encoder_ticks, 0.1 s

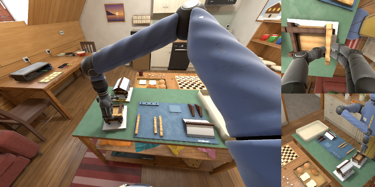R joints 112 -4 -106 108 -67 19 16, 532 209 948, -6 -2 -100, -99 -11 7, 13, tips 0 -18 176, 15 17 178, -15 18 178. Torso joints 651. Base. Camera 141 -27 1479, 76 5 -65, 4 -100 -2
3319,2002,837,3279,1282,2266,2226,13,0,-18,176,15,17,178,-15,18,178,651,0,0,2048

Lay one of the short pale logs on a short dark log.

3319,2002,837,3282,1282,2260,2229,0,0,-7,172,15,9,175,-15,10,175,651,0,0,2048
